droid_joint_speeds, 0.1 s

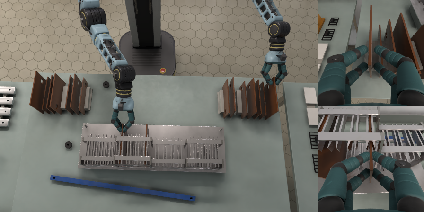R joints 57 -8 -34 47 -10 -56 131, 757 -51 171, 82 -7 -57, -5 -100 4, 0, tips 19 -7 129, 19 7 130, -19 6 131, -19 -8 131. L joints -9 61 18 78 85 -40 58, 538 602 130, 82 -1 -57, -2 -100 -2, 11, tips 18 13 131, 19 -13 131, -19 -13 131, -19 13 131. Torso joints 756. Base. Camera 1012 101 1243, -31 0 -95, 0 100 -1

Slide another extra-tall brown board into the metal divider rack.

[0.00, 0.00, 0.00, 0.00, 0.00, 0.00, 0.00, 1.00, 0.000, -0.091, 0.030, 0.000, 0.150, 0.070, 0.000, 0.160, 0.080, 0.000, -0.161, 0.070, 0.00, 0.00, 0.00, 0.00, 0.00, 0.00, 0.00, 0.99, 0.000, 0.000, 0.000, 0.000, 0.000, 0.000, 0.000, 0.000, 0.000, 0.000, 0.000, 0.000, 0.000, 0.000, 0.000, 0.00]
